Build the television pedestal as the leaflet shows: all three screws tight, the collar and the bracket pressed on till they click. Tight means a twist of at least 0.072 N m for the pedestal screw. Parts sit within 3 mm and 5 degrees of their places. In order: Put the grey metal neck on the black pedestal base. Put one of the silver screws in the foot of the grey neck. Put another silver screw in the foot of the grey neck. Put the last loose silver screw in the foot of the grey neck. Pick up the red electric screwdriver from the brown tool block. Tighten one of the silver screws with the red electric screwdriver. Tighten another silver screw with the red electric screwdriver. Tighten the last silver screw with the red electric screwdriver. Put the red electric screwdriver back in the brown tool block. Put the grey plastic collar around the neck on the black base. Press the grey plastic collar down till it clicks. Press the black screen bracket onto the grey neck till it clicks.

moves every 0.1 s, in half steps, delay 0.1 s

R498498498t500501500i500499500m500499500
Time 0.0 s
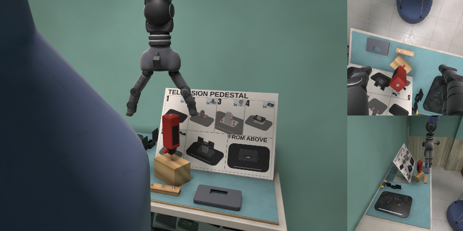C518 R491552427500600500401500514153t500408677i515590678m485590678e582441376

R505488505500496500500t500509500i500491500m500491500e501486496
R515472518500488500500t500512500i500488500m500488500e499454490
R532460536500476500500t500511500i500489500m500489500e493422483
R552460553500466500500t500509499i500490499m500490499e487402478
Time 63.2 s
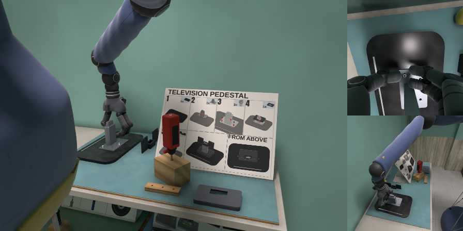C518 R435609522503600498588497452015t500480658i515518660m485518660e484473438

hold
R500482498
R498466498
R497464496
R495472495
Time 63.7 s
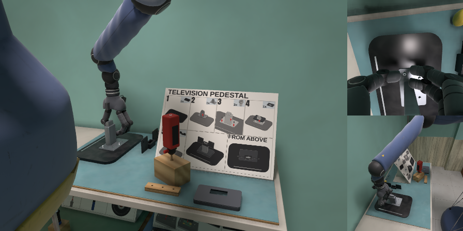C518 R435605522503600498588497452016t500480659i515518660m485518660e485469438

R497482496
R498490498
hold
hold
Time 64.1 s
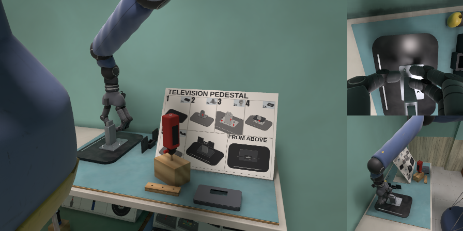C518 R435602522503600498588497452016t500480659i515518660m485518660e485468438

hold
R497496496t500497503i500503503m500503503
Rt500483514i500518514m500518514
Rt500460520i500544521m500544521
Rt500442516i500559516m500559516
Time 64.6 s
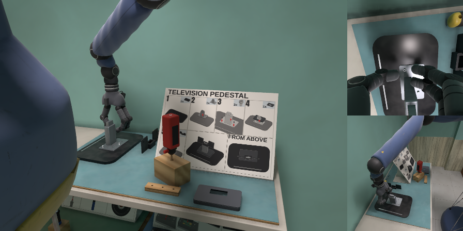C518 R435602522503600498588497452050t500464672i515536674m485536674e485468438

Rt500445505i500553505m500553505
Rt500468498
Rt500484496i500515497m500515497
Rt500495498
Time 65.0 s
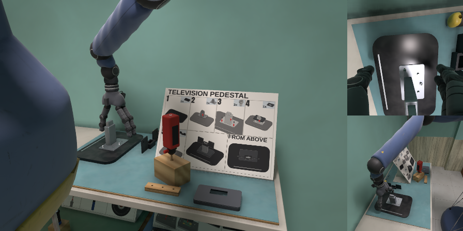C518 R435602522503600498588497452153t500411678i515588679m485588679e485468438

Rt500496499
R499484496t500508499i500492499m500492499
R503460493t500512500i500488500m500488500
R514436484498502500500i500490499m500490499
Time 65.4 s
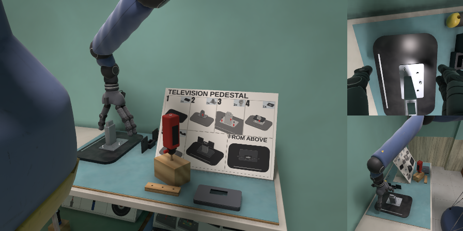C518 R435598522503600498588497452144t500416677i515582679m485582679e487465438

R529422465494504503500t500509499i500490499m500490499
R545420453491508505500t500507499i500490499m500490499
R556426445489510508500t500507500i500489500m500489500
R560438442487512508500t500506500i500488500m500488500
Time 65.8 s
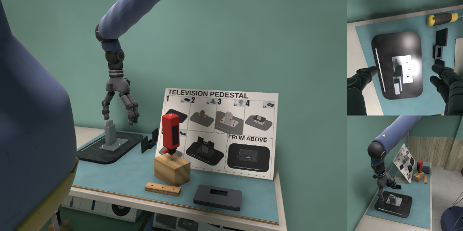C518 R444582513499600494585498448122t500426676i515570678m485570678e505453435

R564444442487512508500t500507500i500487500m500487500
R561448438485510508500t500507500i500488500m500488500
R567452435485510508500t500508500i500488500m500488500
R568456431487512508500t500508500i500489500m500489500
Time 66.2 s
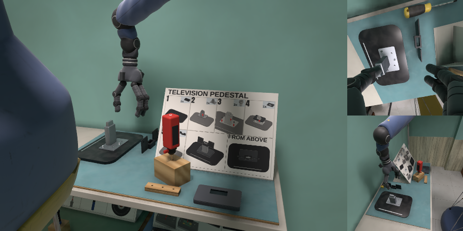C518 R458571500492599486581498441100t500434677i515556678m485556678e526446429

R572458430489512508500t500509500i500495500m500495500
R577462432489510510500t500509500i500496500m500496500
R579472433489508510500t500510500
R583482431489508508500t500498500i500499500m500499500
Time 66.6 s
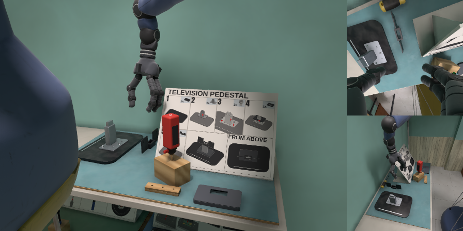C518 R474564485485597482576500435082t500445677i515549678m485549678e549444417

R583492431489508506500t500505500i500493500m500493500
R584496429491508505500t500503500i500499500m500499500e580504443
R586496428491508507500
R584498429491508507500i500501500m500501500
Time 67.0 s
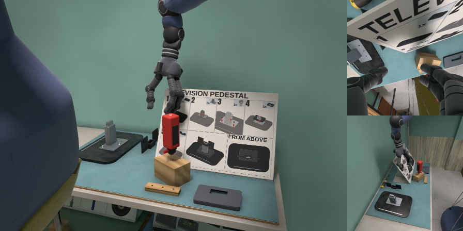C518 R493563471479595477572500431076t500448677i515546678m485546678e569444403

R580508425491508507500t500502500i500502500m500502500
R570522425491508509500i500501500
R554536429491510509500
R538542444491508507500
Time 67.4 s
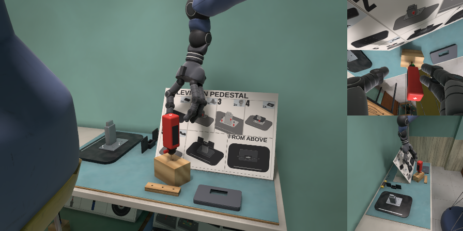C518 R508568455471592474567500426076t500450677i515548678m485548678e585449388

R517542467495504505500e518526483
R502530488
R495512497
R495502497
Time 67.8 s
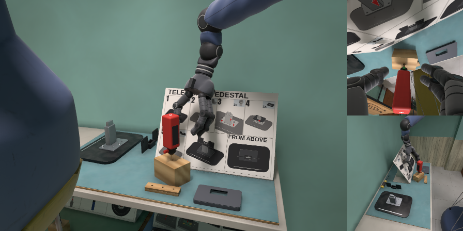C518 R510574451468591472566500425075t500450677i515548678m485548678e588453386

hold
hold
R498498498
hold
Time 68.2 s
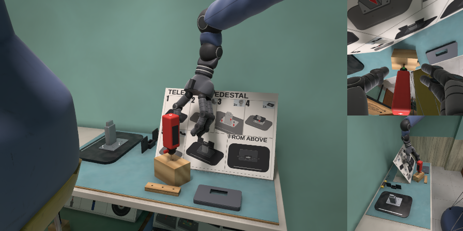C518 R511575450468591472566500425076t500450677i515548678m485548678e588453386

hold
hold
R496496499
hold
hold
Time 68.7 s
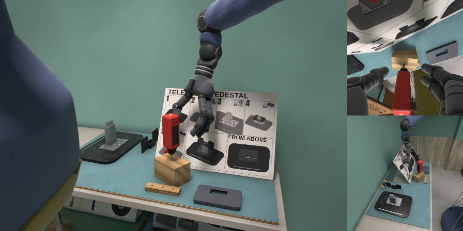C518 R510575451468591472566500425076t500450677i515548678m485548678e588453386

hold
R481502485
R463506471500502500500
R456510464
